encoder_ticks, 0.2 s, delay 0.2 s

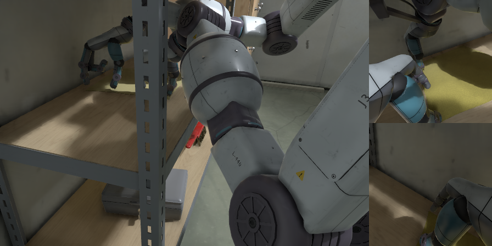R joints 67 41 -31 105 45 -58 26, 807 -187 481, 2 27 -96, 97 21 8, 38, tips 22 18 153, 22 98 155, 9 55 93. L joints 60 5 -54 114 -12 -83 61, 639 -206 479, 12 -28 -95, -99 -2 -12, 39, tips 22 -17 153, 22 -98 155, 9 -55 93. Torso joints 142. Camera 359 517 757, 22 -86 -45, -96 -27 4
2811,2512,1699,3237,2555,1385,2345,38,22,18,153,22,98,155,9,55,93,2730,2103,1437,3344,1909,1108,2739,39,22,-17,153,22,-98,155,9,-55,93,142

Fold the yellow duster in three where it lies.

2827,2503,1684,3203,2578,1351,2336,38,22,18,153,22,98,155,9,55,93,2738,2086,1470,3310,1985,1076,2718,39,22,-17,153,21,-98,154,8,-55,93,142
